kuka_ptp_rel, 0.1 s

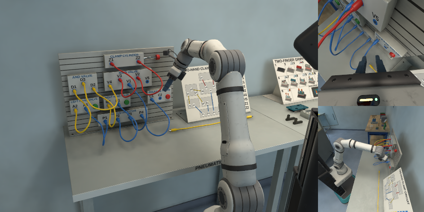R joints 65 20 76 27 71 -67, 402 -502 224, 49 -3 -87, -7 -100 0, 27. Torso joints 340. Base. Camera 149 679 606, 22 -90 -37, -97 -24 0

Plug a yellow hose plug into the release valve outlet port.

PTP_REL {A1 1.19, A2 1.44, A3 1.04, A4 0.71, A5 1.29, A6 -7.50}
